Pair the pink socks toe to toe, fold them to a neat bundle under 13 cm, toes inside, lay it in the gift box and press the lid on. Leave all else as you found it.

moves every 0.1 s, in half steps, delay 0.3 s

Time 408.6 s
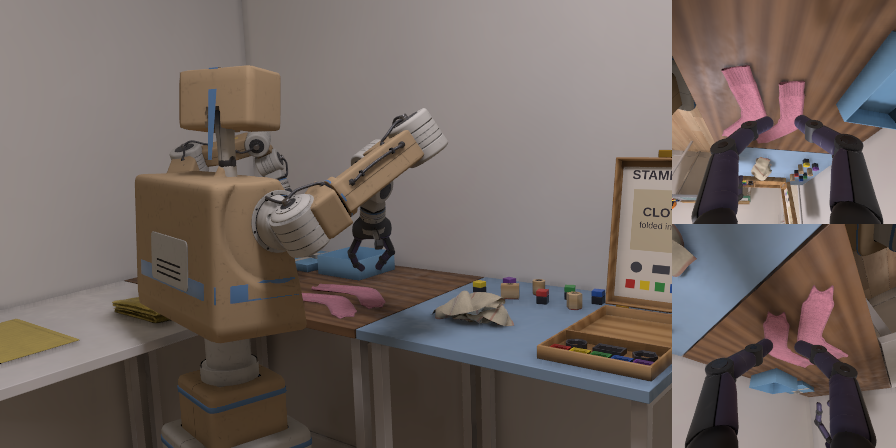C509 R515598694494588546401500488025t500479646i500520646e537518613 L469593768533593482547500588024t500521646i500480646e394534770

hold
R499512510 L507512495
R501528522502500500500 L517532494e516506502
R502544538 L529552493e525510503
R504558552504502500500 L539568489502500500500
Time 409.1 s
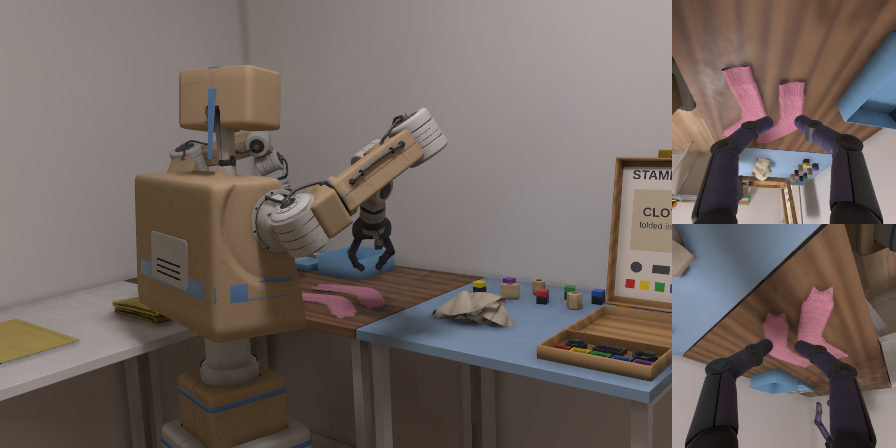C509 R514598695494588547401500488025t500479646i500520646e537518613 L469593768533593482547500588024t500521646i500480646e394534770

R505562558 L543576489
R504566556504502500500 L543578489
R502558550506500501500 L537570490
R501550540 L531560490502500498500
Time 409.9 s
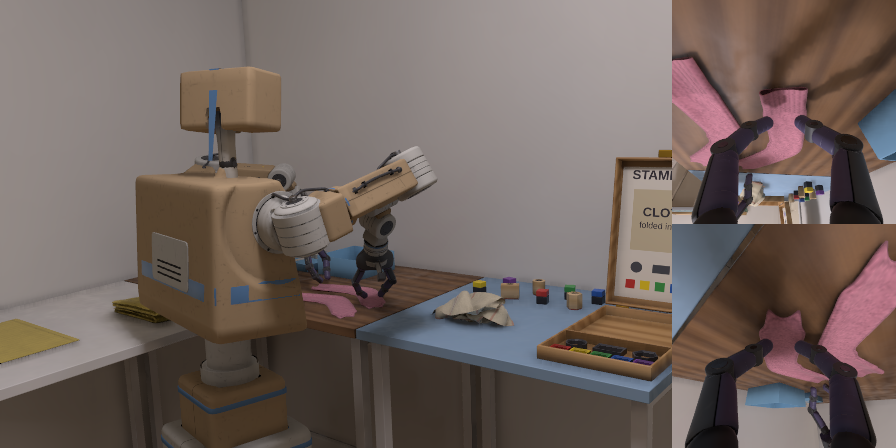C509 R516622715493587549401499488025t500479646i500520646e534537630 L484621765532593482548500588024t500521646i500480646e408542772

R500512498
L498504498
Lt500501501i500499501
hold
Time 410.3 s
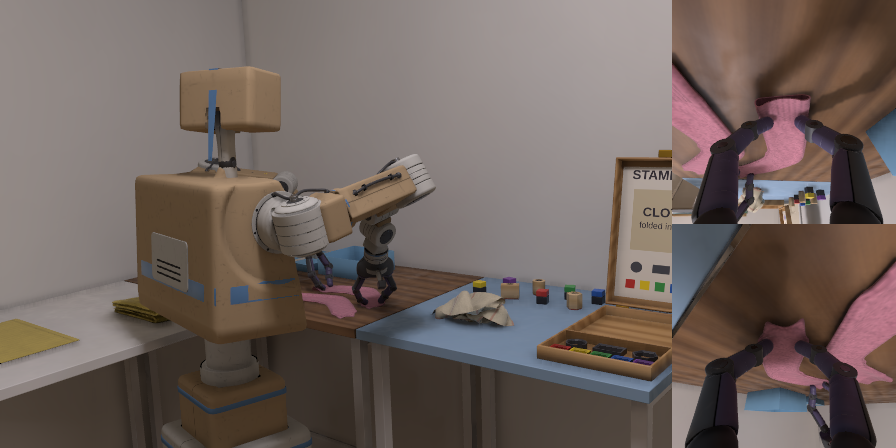C509 R516626716494586550401500488024t500479646i500520646e533541632 L485626764533593483548500588024t500521646i500480646e409545772

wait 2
Rt500504500i500496500 Lt500496501i500503501
hold
R498504496t500504500 L498502498t500495500i500504500
R497504494t500505500i500496500 Lt500494499i500505500
Ri500496500 L496502496t500493499i500505500
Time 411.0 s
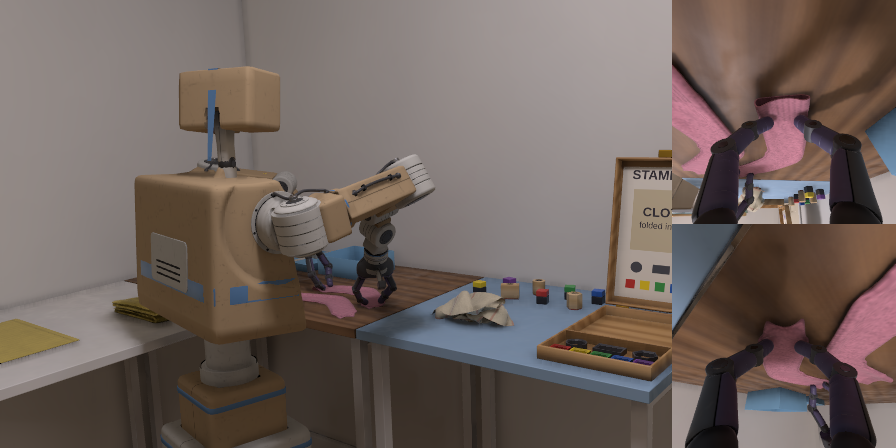C509 R516626716494586550401500489022t500480646i500519646e533541632 L485625765533593483548499588022t500519646i500481646e409545772

Rt500505500i500496500 Li500504500
R495502494t500505500i500496500 Lt500495500i500504500
Rt500505500i500496501 Lt500496500i500504500
Rt500506500i500496501 Lt500496500
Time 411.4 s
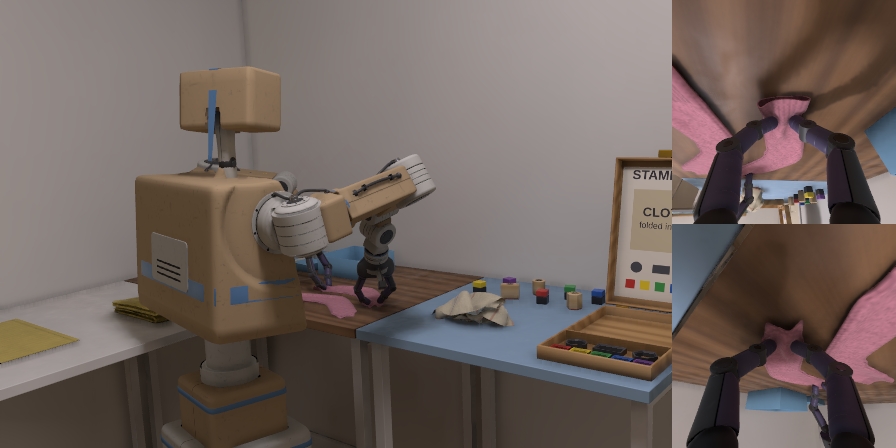C509 R517626716495586550401500489015t500484646i500515646e533541632 L485626765533593483548499588010t500513646i500486646e409545772

Rt500506500i500495500 Lt500495500i500504500
Rt500506500i500494500 Lt500495500i500504500
R500504496t500506500i500494500 Lt500495500i500504500
Rt500506500i500494500 Lt500494500i500505500
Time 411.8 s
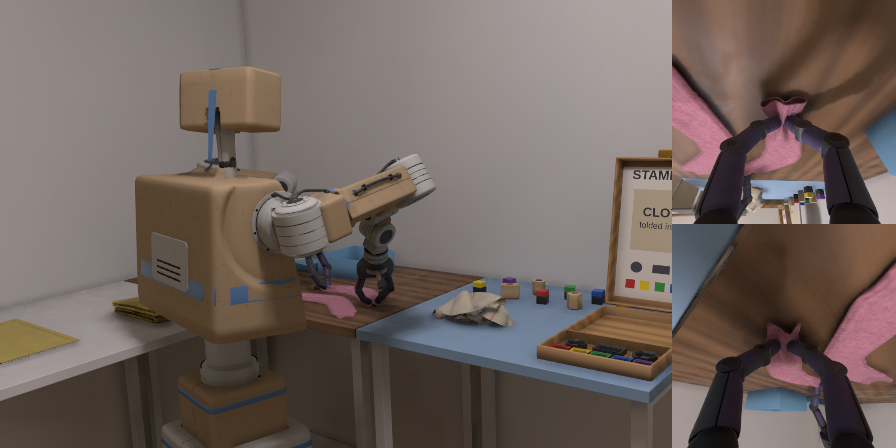C509 R516625716494586550401500488005t500489646i500510647e533541632 L485625765533593483548499588002t500508646i500490646e409545772

Rt500503498i500496498 Lt500496498i500505498
R498504496t500509496i500488495 L498502496t500491496i500513495
Rt500513494i500482492 Lt500486493i500519491
Rt500515493i500479490 Li500520491
hold
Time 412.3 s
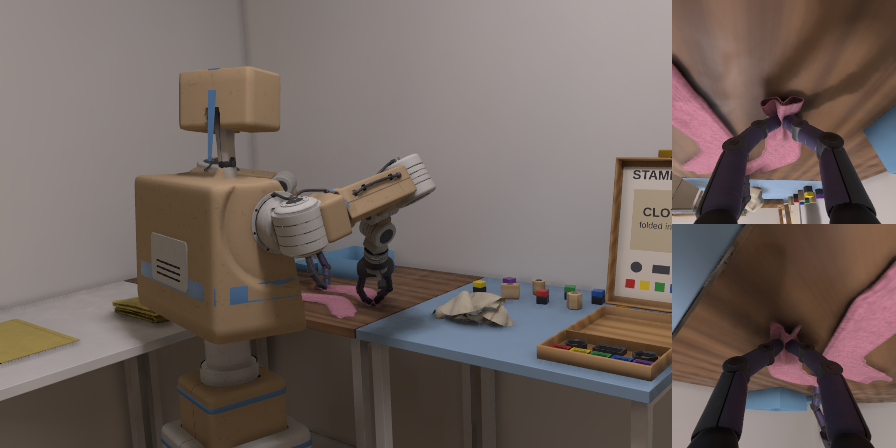C509 R516625716494586550401500489000t500492648i500509648e533541632 L485625765533593483548499588000t500506648i500490648e409545772

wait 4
R495484493 L495482494
R493464489 L493462491
R488438485t500514494i500482492 L488438483t500487494i500517492
R477428476t500510496i500487495 L477428472t500491496i500512495
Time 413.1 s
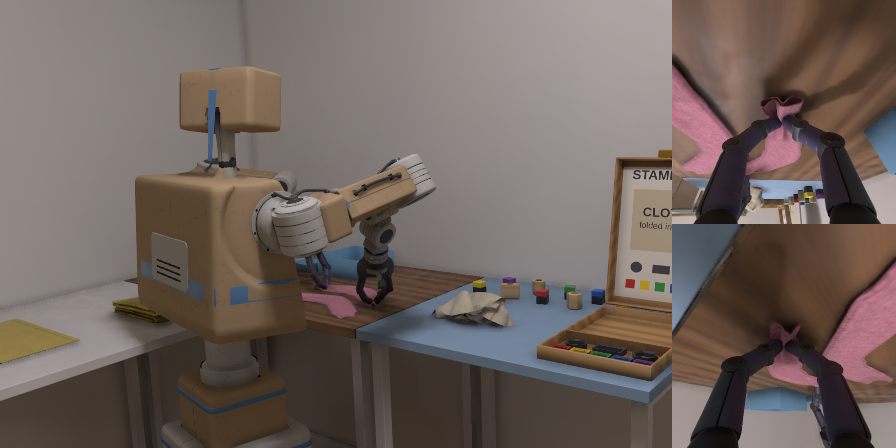C509 R516625716494586550401500488000t500492647i500508648e533541632 L485625765533593483548499588000t500506647i500490647e409545772

R463448462500496500500 L456450453500494500500i500511496
R452480451500492500500t500511496i500486494 L439480439500490500500t500490496i500513495
R452500451500492500500t500512495i500484493e505486487 L439500441498492500500t500489495i500515494
R457510457t500511496i500486494e503494494 L448508450498496502500t500488495i500517493
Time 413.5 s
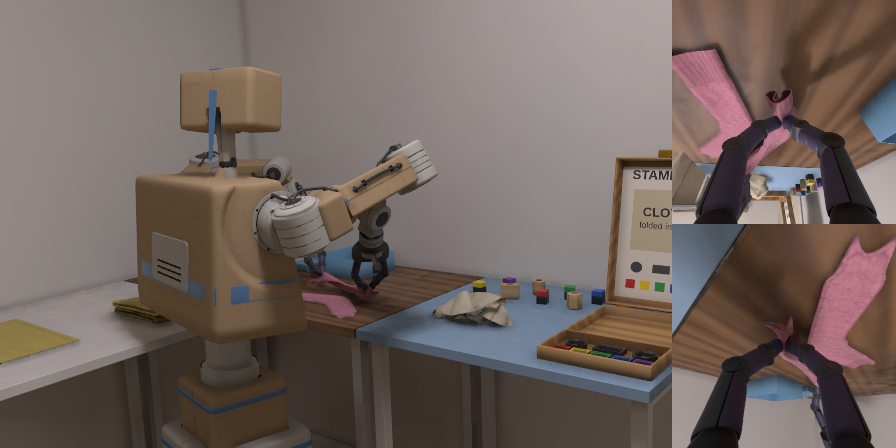C509 R513613712494586550401500488000t500492647i500508648e534533629 L481613761534593483547499588000t500506647i500490647e405541772

R461514460t500509496i500487495e502504500 L457514457498498502500t500487494i500518492
R463516462i500488495e502508502 L463516462t500486493i500520491
R473518473498498500500e501512506 L473518471t500488494i500517492
R484518484e501512506 L482518482t500491496i500512495
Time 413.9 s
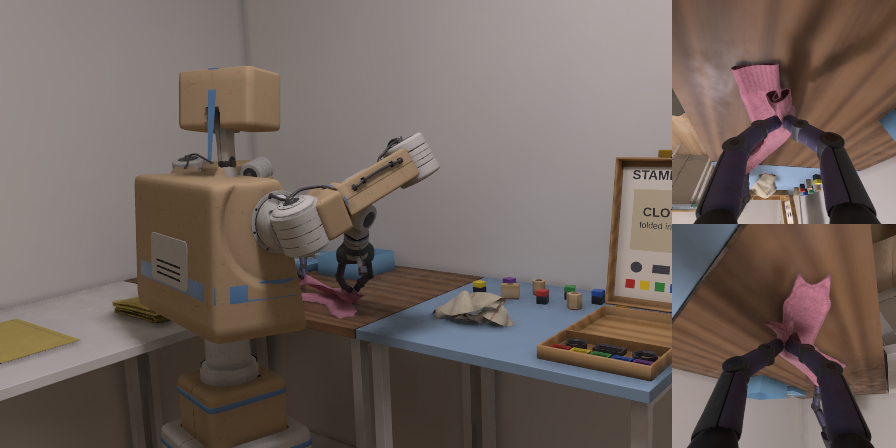C509 R503614703492586550401500484000t500492648i500508648e535530626 L469614749534593485542499591000t500506647i500490647e393542772

R493512491e500508504 L491512491t500492497i500511496
Re500504502
hold
Lt500492496
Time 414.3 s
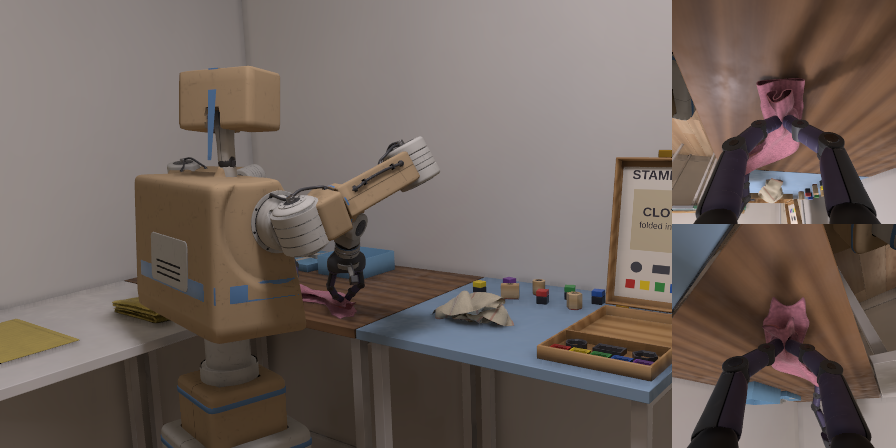C509 R498618698492587549401500483000t500492647i500508648e535532627 L463618745534593485542500591000t500506647i500490647e389545771

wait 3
L500498500
hold
hold
R498498498502500500500 L500496496
hold
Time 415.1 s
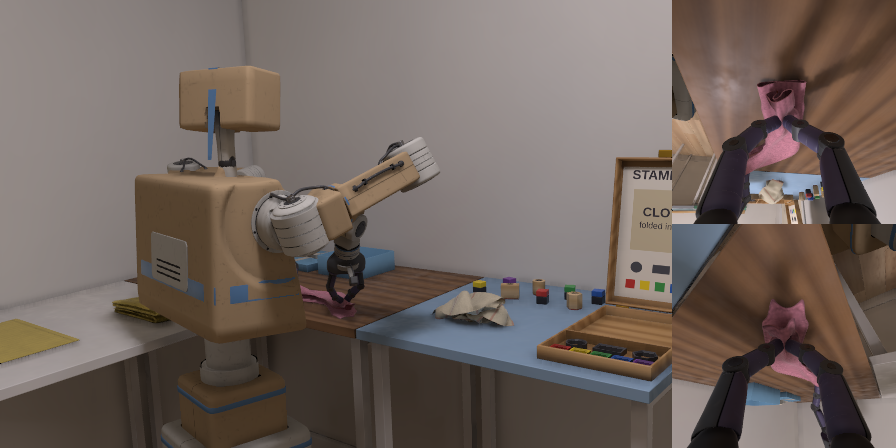C509 R498618698492587549401500483000t500492647i500508648e535532627 L463618745534593484542500591000t500506647i500490648e389545771

R500498496
hold
hold
hold
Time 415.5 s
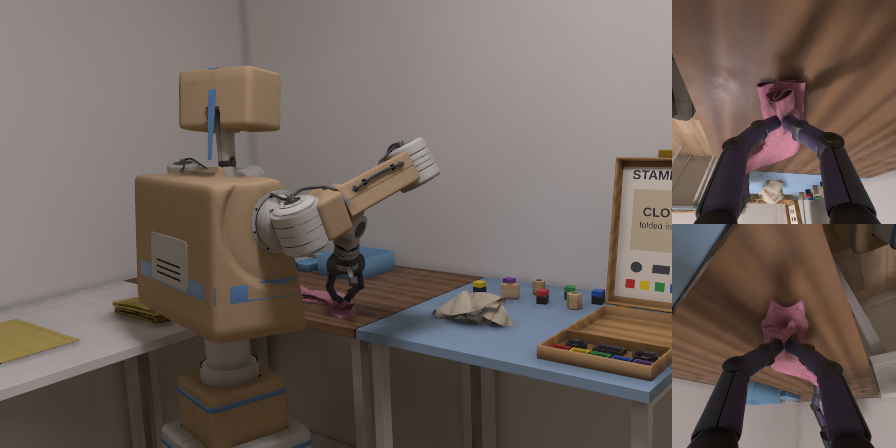C509 R497618698492586550401500483000t500492647i500508648e535532627 L463618745534593484542500591000t500506647i500490648e389545771

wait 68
Rt500508496i500489495 Li500510496
Rt500496499i500501498 Lt500499498i500505497
Rt500478500i500521500 Lt500509499i500496499
Rt500469500i500534500 Lt500514499i500490499
Ri500531500 Lt500514500i500488500
Rt500484498 Lt500508500i500492500
hold
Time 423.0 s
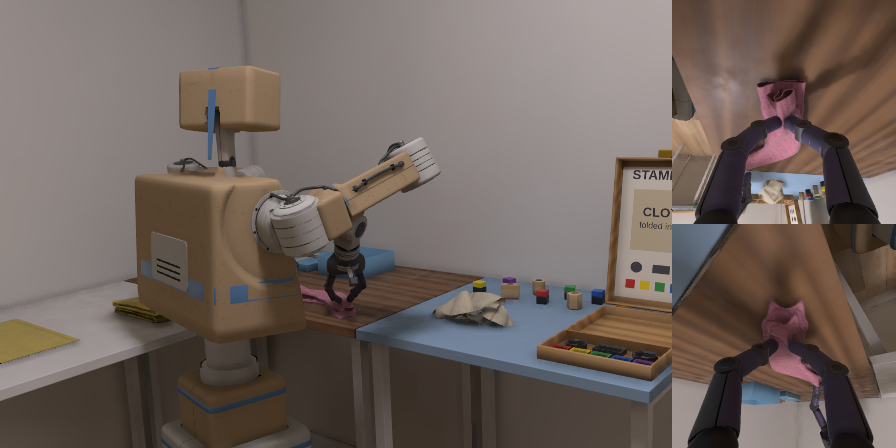C509 R498618698492586550401500483023t500479648i500518648e535532627 L463618745534593484542500591006t500511646i500489646e389545771

hold
hold
hold
Lt500499500
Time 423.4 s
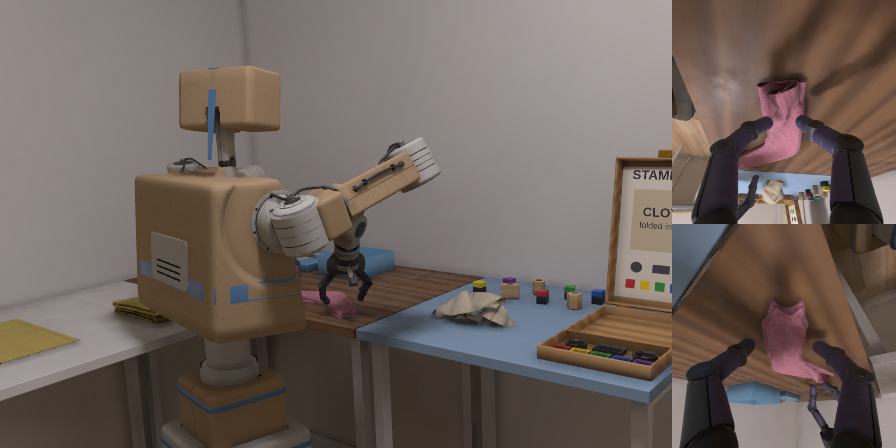C509 R498618698492586550401500483069t500457646i500543647e535532627 L463618745534593484542500591026t500522646i500479646e389545771

R500494496 L502496498
R499488494 L504490498
R502472486 L507476493
R507456477 L515466486502502500500
R520444463498498500500 L527462471506510503500
R537442451496496500500 L541466453511522509500e590452496
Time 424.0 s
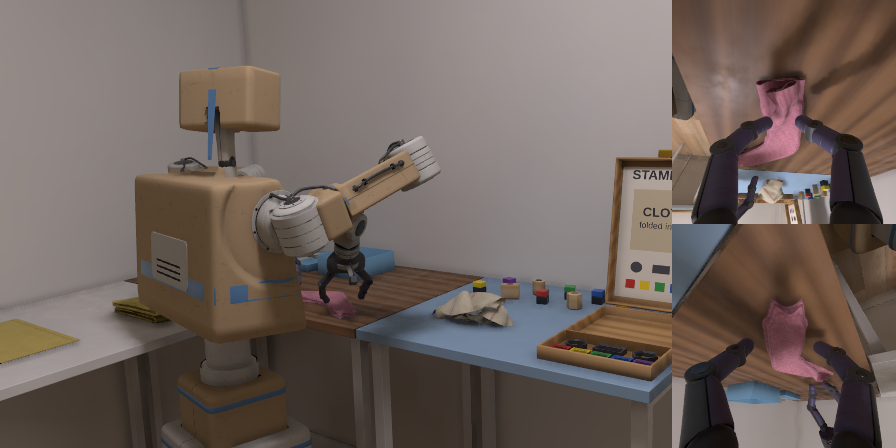C509 R498617697492586550401500483070t500457646i500543647e535531626 L464617745534593484542500591025t500521646i500479646e390545771

R562448441496492498500 L558480429518540516500e641440482
R581458432496488498500 L570494409525552521500e682442455
R589464429494488499500 L575502399527558523500e691454426
R591464429494488499500 L574504393527560523500e679448391
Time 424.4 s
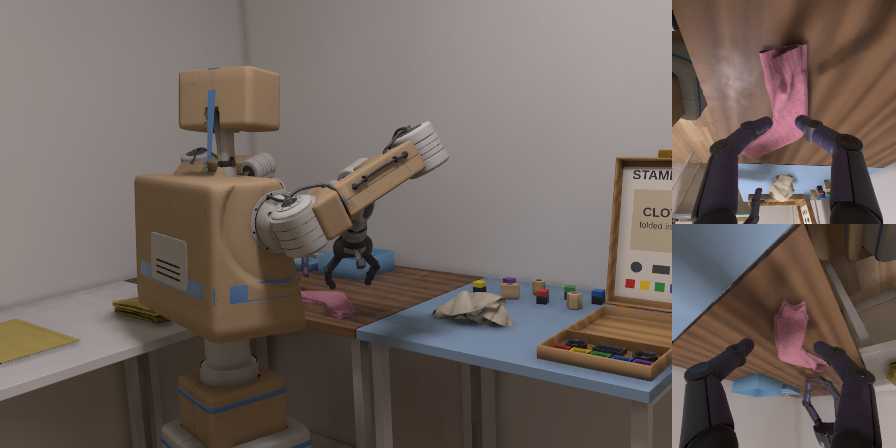C509 R504606689491587548402500481070t500457646i500543647e539524616 L471611738528595487553496585025t500521646i500479646e400538771

R589464429492488499500 L572504393527560523500e659452361
R583466432492488499500 L567506400527558521500e634472348
R570470444494492499500 L553514415522548518500e599490360
R557474455496494498500 L538522431517538512500e569502379
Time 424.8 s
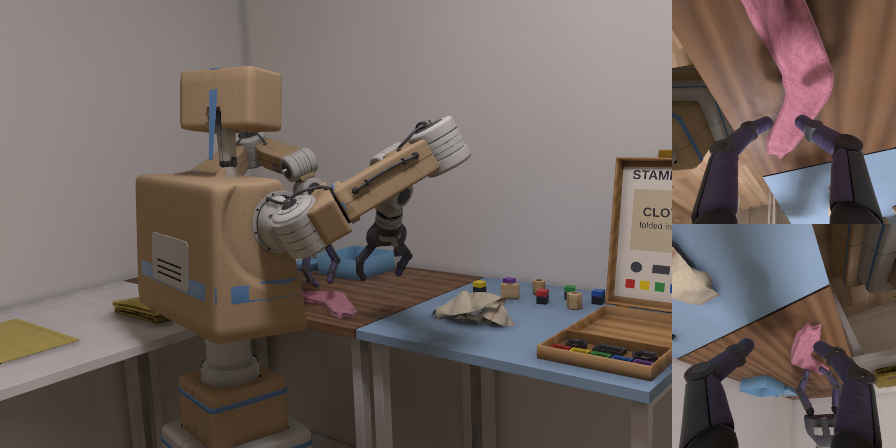C509 R523598674488589544404500473070t500457646i500543647e545521594 L486612716507600498584495554025t500521646i500479646e439526755

R543478467 L523534451513528507500
R528482477 L510542467510518501500
R515486486 L502536482506508497500
R507490493 L499530488502504498500
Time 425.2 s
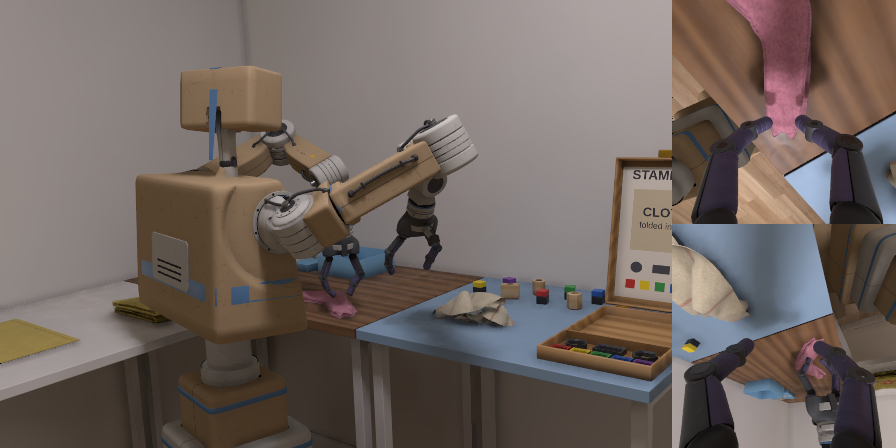C509 R537592662486590541406500467070t500457646i500543647e545520580 L497616700496599514597501523025t500521646i500479646e461522725

R502494498 L498524496
L496520500
L496510500500500500500
hold
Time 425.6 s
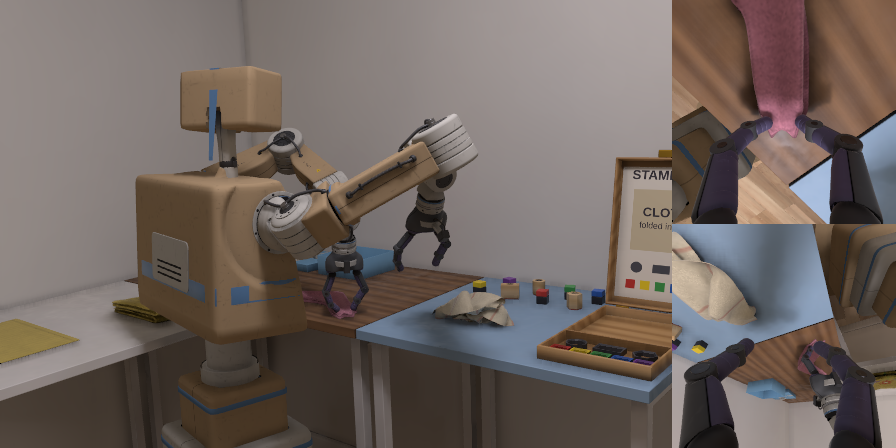C509 R541590659486590540406500467070t500457646i500543647e544520576 L498624696497598518599500517025t500521646i500479646e466527717

hold
Lt500501500i500499501
Li500499502
R496498502
R494498505
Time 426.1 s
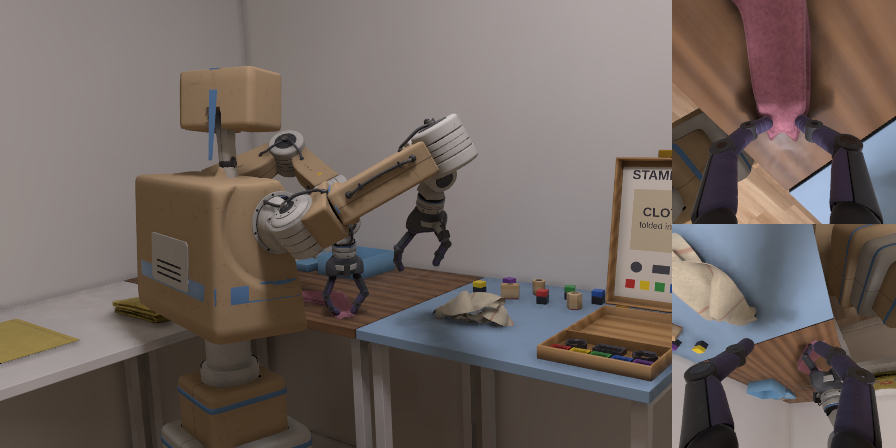C509 R541590659486590540406500467070t500457646i500543647e544520576 L498625696497598518599500517025t500521646i500479646e467529716

hold
hold
hold
Lt500496500i500504501
L498502500
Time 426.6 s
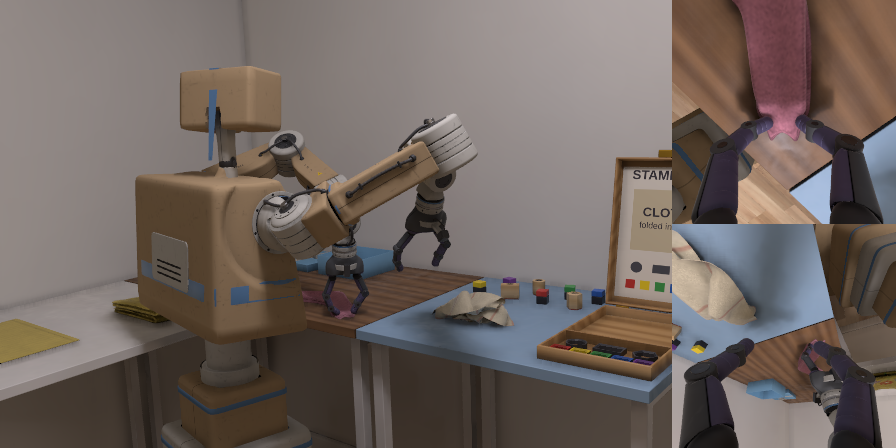C509 R540591660486591540406500467070t500457646i500543647e544520577 L498625696496598518599501517025t500522646i500480646e467529716

R498496500 Lt500495500i500499500
L498502500t500495500i500498500
Lt500495500
Lt500495500
Lt500495500i500498501
Lt500495500
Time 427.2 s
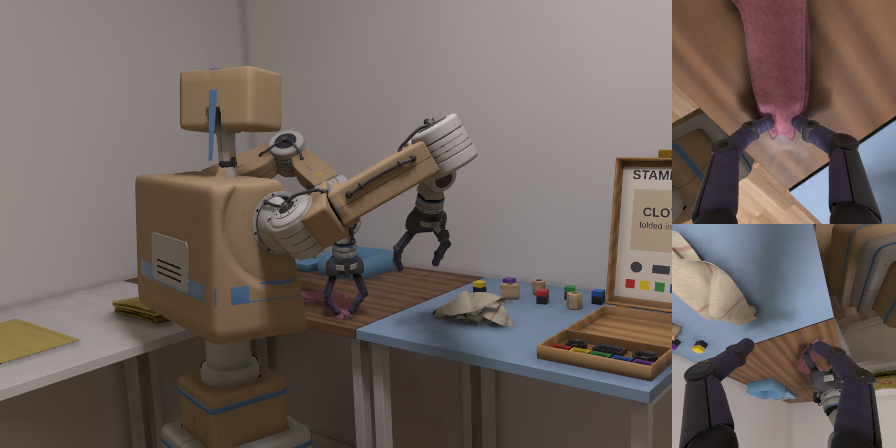C509 R541590660486590540406500467070t500457646i500543647e544520577 L498625696496598518599501517019t500516646i500481646e467529716

Lt500495500
Lt500495500
Lt500495500
Lt500495500
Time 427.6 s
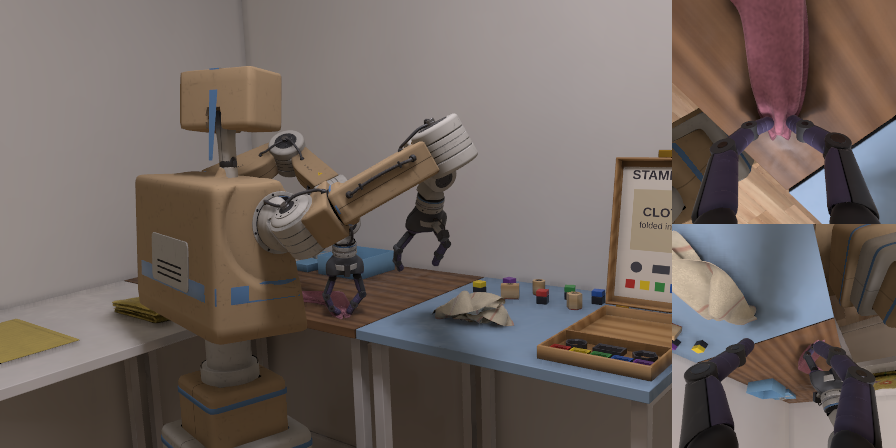C509 R540590660486590540406500467070t500457646i500543647e544520577 L498625696497598518599500517013t500510646i500480646e467529716

Lt500495500
Lt500497498i500505499
Lt500494496i500511497
Lt500491495i500516495
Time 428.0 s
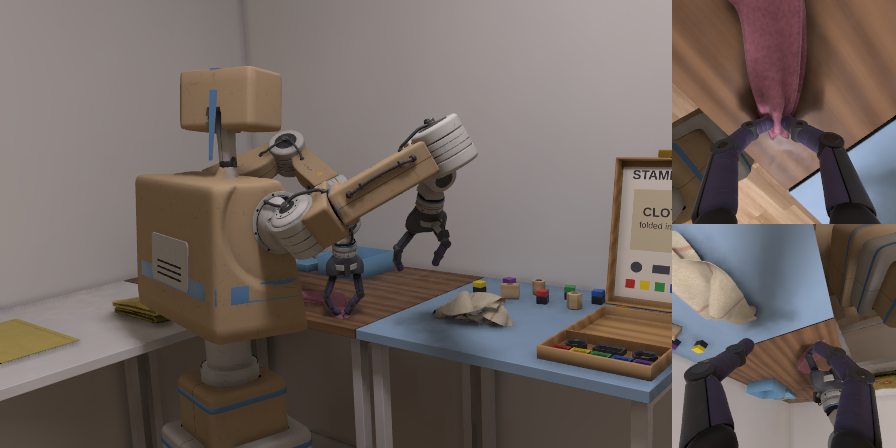C509 R541590660486590540406500467070t500457646i500543647e544520577 L498625696497598518599500517007t500504646i500480646e467529716

hold
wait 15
L495484509492500497500
L494468519481500496500
L493450531471500493500
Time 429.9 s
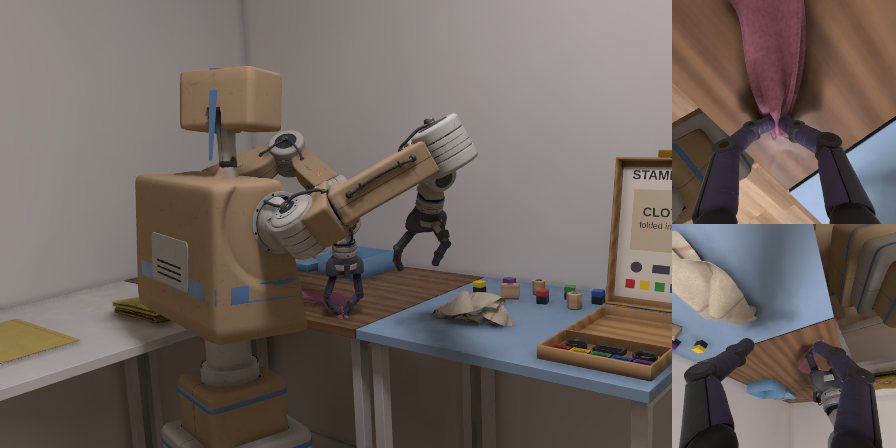C509 R540590660486590540406500467070t500457646i500543647e544520577 L498625696497598518599500517002t500501645i500483645e467529716

L490442539463498492500
L487442548457492491500
L486452556454484489500
L483464562454478487500
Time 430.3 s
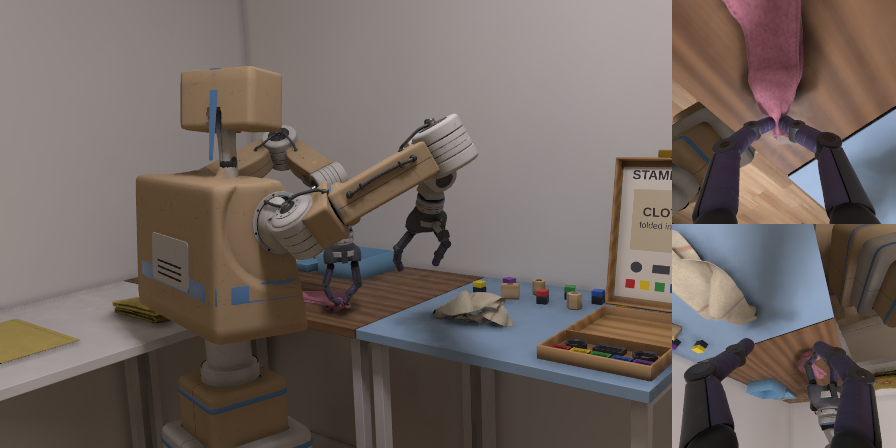C509 R541590660486590540406500467070t500457646i500543647e544520577 L498618700500600502599499517002t500502645i500483645e462525728

L479472567454476487500
L477484563458474485500
L472496558462472482500
L469506550466472482500
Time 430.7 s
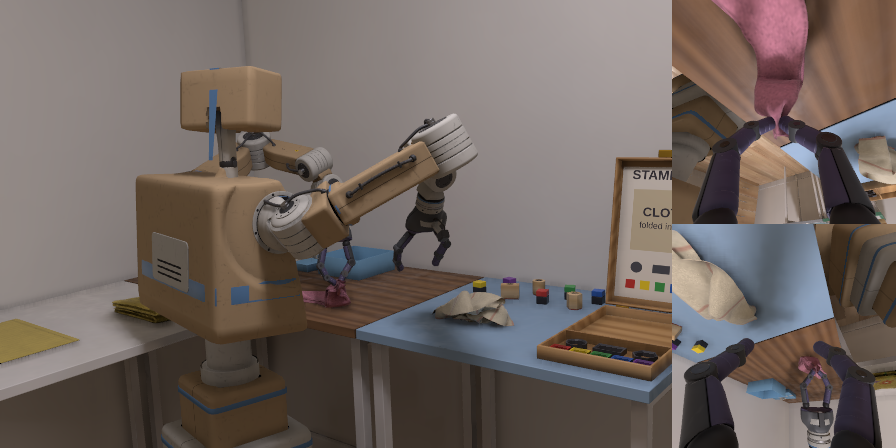C509 R540590660486590540406500467070t500457646i500543647e544520576 L495609711511595470596498529002t500502645i500483645e442527753

L469512546470474483500
L469516542472476483500
L470516538472476483500
L473514531476478487500
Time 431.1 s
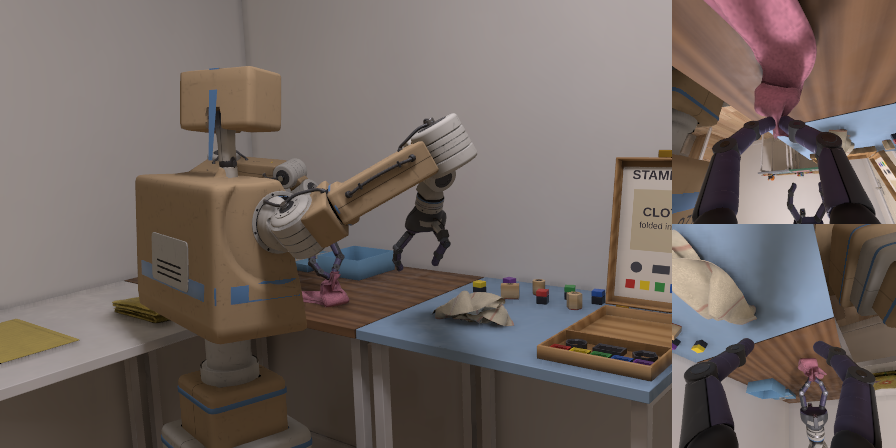C509 R540590660486590540406500467070t500457646i500543647e544520576 L490609723530581450587498549001t500502645i500483645e418539769

L479510525483484490500
L487506512491492493500
L496500502
L500498498
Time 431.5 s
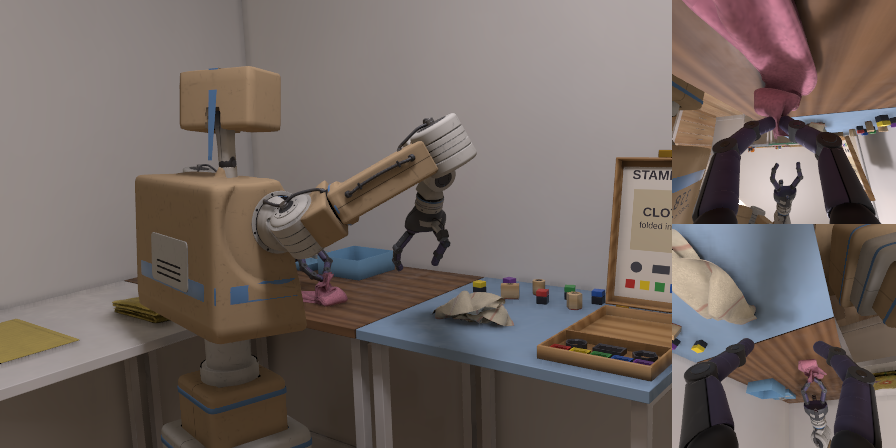C509 R540590660486591540406500467070t500457646i500543647e544520576 L485612731547567442578499562001t500502645i500483645e398550773

hold
hold
hold
hold
hold
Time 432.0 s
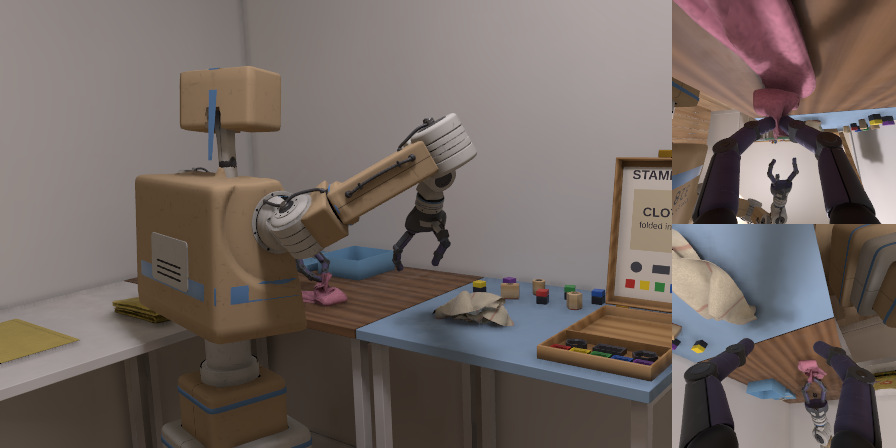C509 R540590660486591540406500467070t500457646i500543647e544520577 L484612732549565442577499564001t500502645i500483645e394552773

L493496505e498494500
Re498494502 L487494512t500498497i500509497e494492499
L483492514t500510500i500502500
L482494516500498502500t500518501i500496501
L476498517502490504500t500518501i500494502
L466498518505480507500t500511501
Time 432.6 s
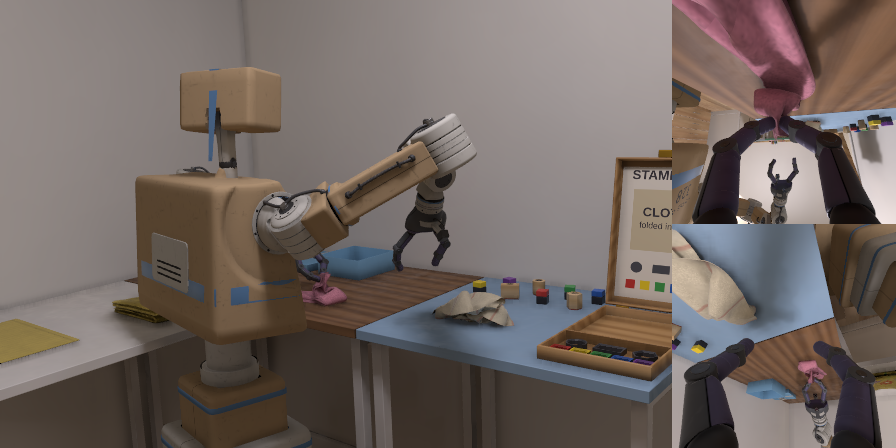C509 R540590660486591540406500467070t500457646i500543647e544520576 L483612733549565442577499564002t500502645i500484645e393551772

L446498522510466513500t500504500
L431500526514456517500i500499500
L431506526514454519500
L442512523512458517500
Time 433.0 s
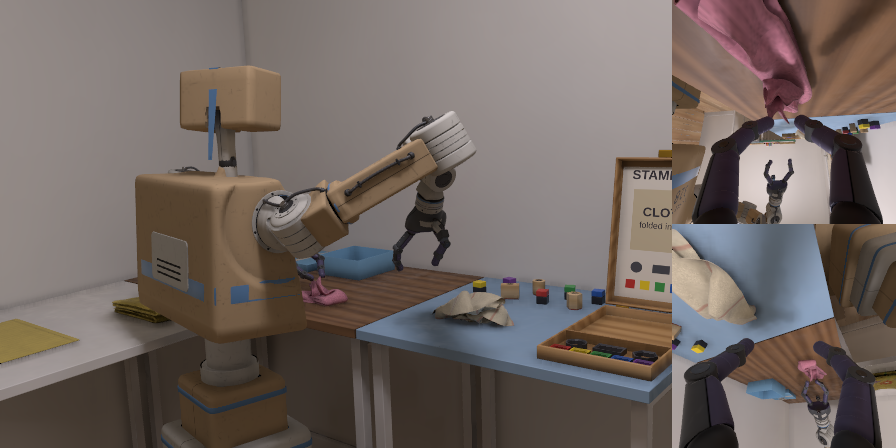C509 R540590660486591540406500467070t500457646i500543647e544519577 L478612738552567447572500570025t500522646i500480647e386551771

L462528516507474511500
L477540509t500499500
L488540503
L496532500
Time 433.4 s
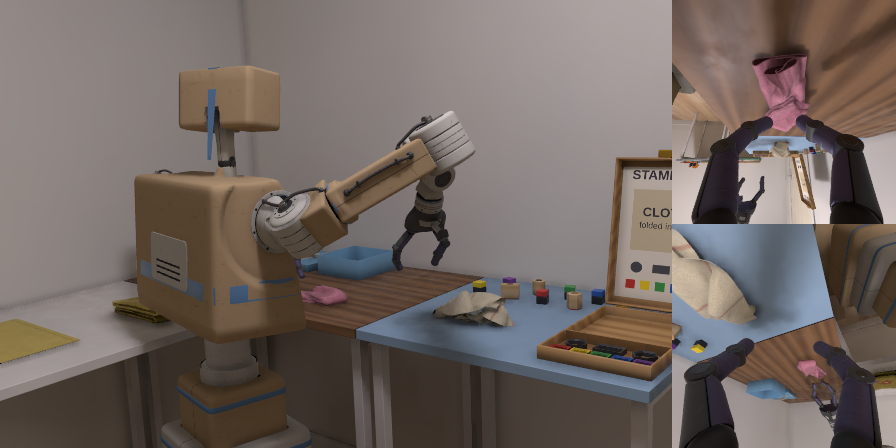C509 R540590660486591540406500467070t500457646i500543647e544519577 L464614744557577471545500589026t500522646i500479647e370552766

L498528498
L498522498
L498512498
hold
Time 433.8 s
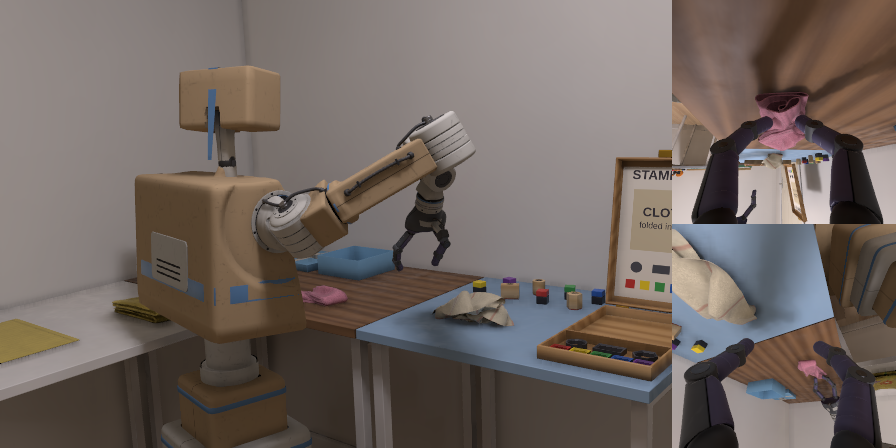C509 R540590660486591540406500467070t500457646i500543647e544519577 L461623746556579474542500591025t500521646i500479647e368554765

hold
Lt500501500
hold
hold
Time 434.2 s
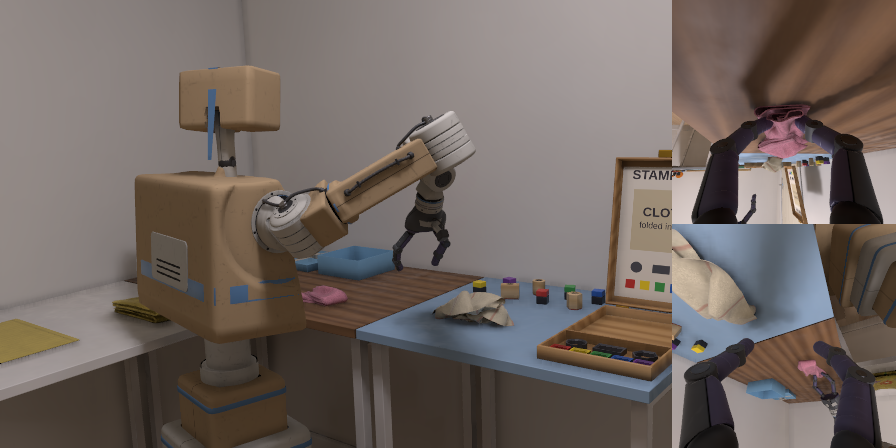C509 R540590660486591540406500467070t500457646i500543647e544519577 L461626746556579474542499591025t500521646i500479646e369555765

hold
hold
hold
Li500499500
hold
Li500499501
hold
Li500499501
hold
hold
Lt500500501
hold
Li500498501
Lt500501500i500498500
hold
hold
hold
hold
hold
hold
Li500499501
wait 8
Lt500501500
hold
hold
L500500496
hold
hold
L500500498
Lt500501501i500498501
hold
hold
Lt500501500
Li500498500
hold
hold
hold
hold
Li500498501
hold
hold
Lt500501501
Lt500496500i500504500
Lt500495500
Lt500495500i500505500
L500500496t500495500i500505500
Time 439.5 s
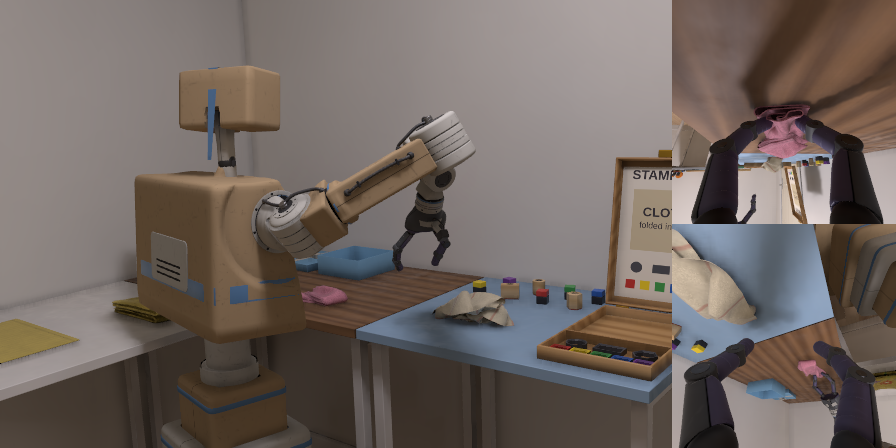C509 R540590660486591540406500467070t500457646i500543647e544519577 L461626746556579474542499591026t500521646i500479646e369555765

Lt500495500i500505500
Lt500495500i500505500
L500502496t500494500i500505500
Lt500494500i500505500
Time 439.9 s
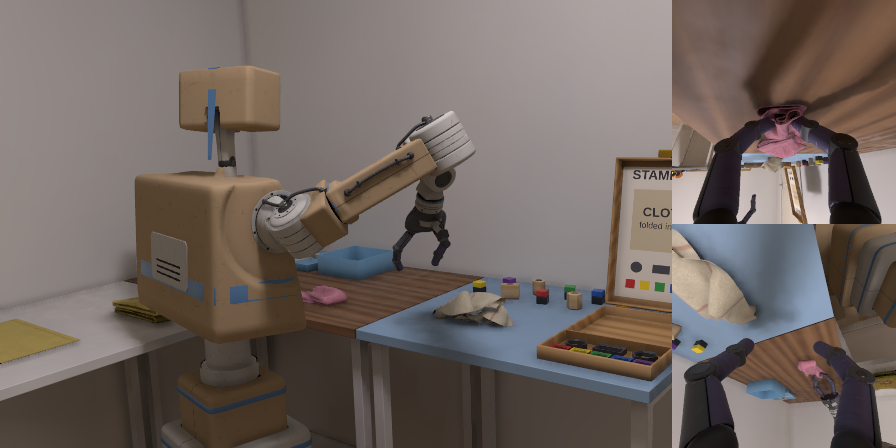C509 R540590660486591540406500467070t500457646i500543647e544519577 L461626746556579475542499591015t500516646i500484647e369555766

L498502496t500494500i500505500
Lt500494500i500505500
Lt500493499i500506500
Lt500492499i500507499
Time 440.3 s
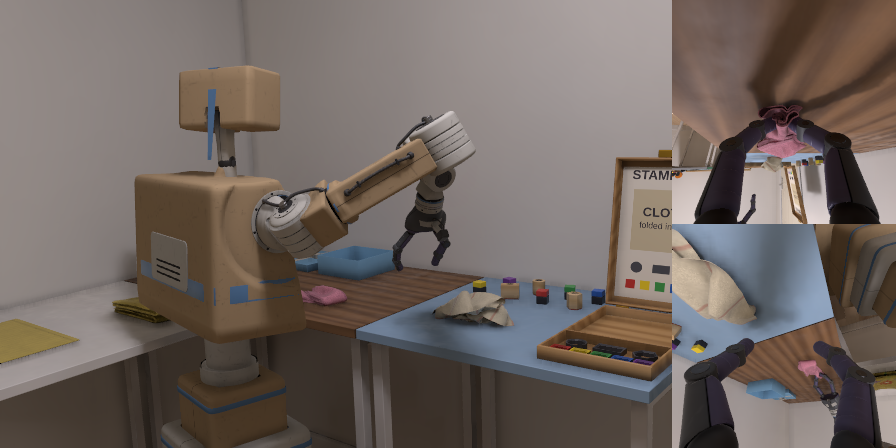C509 R540590660486591540406500467070t500457646i500543647e544519577 L462626746557578475542499591006t500511647i500489647e369555766

L497502494t500494499i500508499
Lt500492496i500509496
L498502496t500487494i500516493
L498502496t500483492i500521489
Li500521490
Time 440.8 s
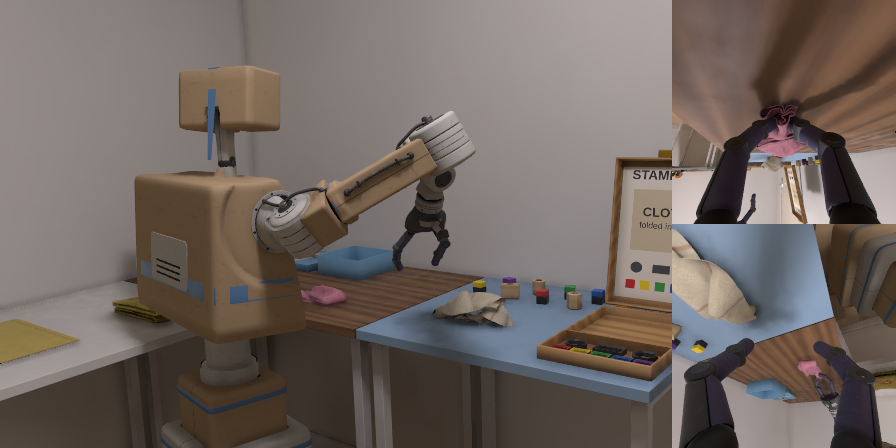C509 R540590660486591540406500467070t500457646i500543647e544519577 L461625746557578475542499591001t500509648i500491649e369555765

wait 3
L507484491503500512500
L517466486509500525500
L532446482516500534500
L542436479521502542500
L551440474526510547500
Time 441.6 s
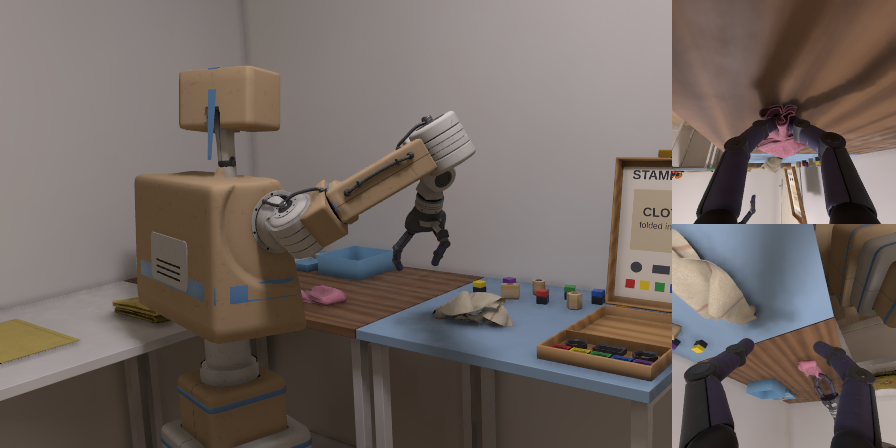C509 R540590660486591540406500467070t500457646i500543647e544519577 L462625746554580475542500591000t500508648i500491648e371554766

L561450469528518551500e710388472
L564464462530520551500e711380425
L562476461530520549500t500486494i500519492e690394388
L554488462529522543500t500489495i500514494e664424368
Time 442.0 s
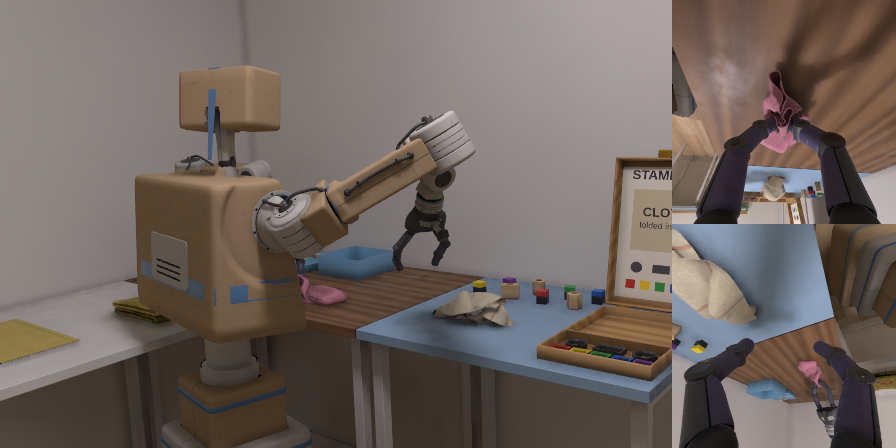C509 R540590660486591540406500467070t500457646i500543647e544519577 L469614742529595486545499589000t500508648i500491648e400541772

L548500462528524535500t500490496i500513495e639454359
L544510463528524531500t500489495i500515494e622486355
L540514463527522529500t500487495i500516493
L533514468523518524500t500486494i500518492
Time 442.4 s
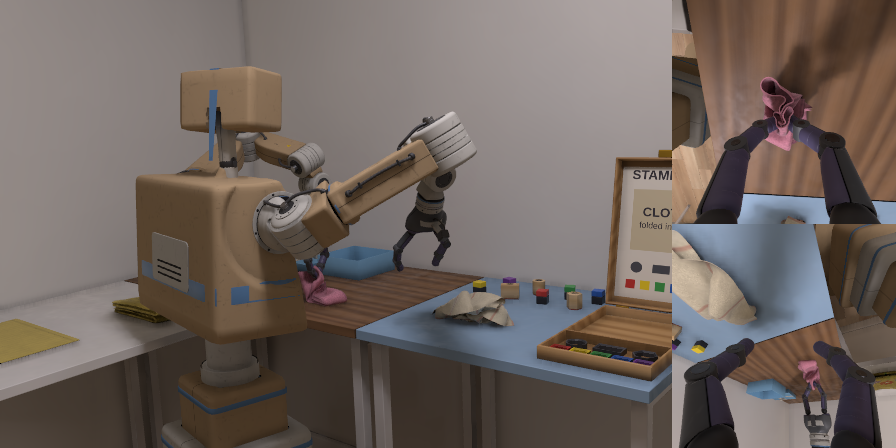C509 R540590660486591540406500467070t500457646i500543647e544519576 L481610735493600505559500581000t500508648i500491648e440519751

L521512475516514516500t500485493i500520491e555544419
L511506487509508509500t500489495i500515494e531534456
Lt500491496i500512495
hold
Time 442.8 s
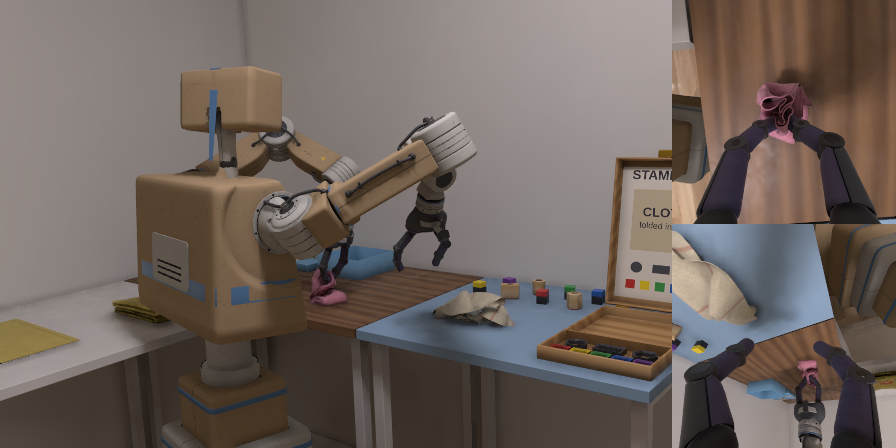C509 R541590660486591540406500467070t500457646i500543647e544519576 L490612728474593527571500571000t500507648i500491648e462520722

hold
hold
hold
L494498501
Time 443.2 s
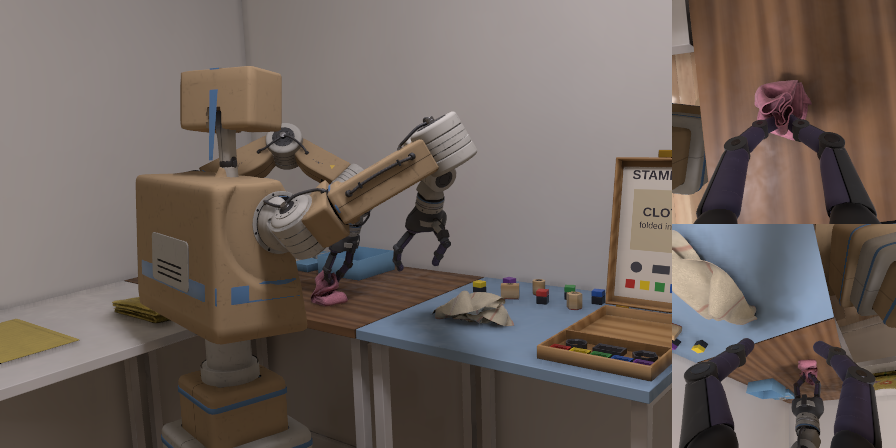C509 R540590660486591540406500467070t500457646i500543647e544519577 L492613726471590531573500568001t500508648i500490648e465524717

hold
L494498501
hold
hold
L503498494498500498500
